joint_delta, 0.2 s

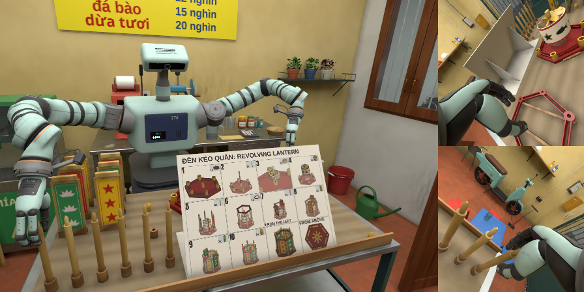R joints 98 70 -89 70 -113 66 -160, 655 -378 157, 0 0 -100, 98 -21 0, 29, tips 13 19 104, 18 60 105, 4 61 105. L joints 47 117 -40 108 148 -61 -13, 420 411 186, 0 0 -100, -82 57 0, 40, tips 13 -13 104, 18 -66 105, 4 -66 105. Torso joints 264. Base. Camera 1193 -221 510, -87 37 -33, 39 92 3

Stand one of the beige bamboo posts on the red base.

R500500500500500500500481t500511500i500489500m500489500 L500500500500500500500501t500500500i500500500m500499500 B500500500
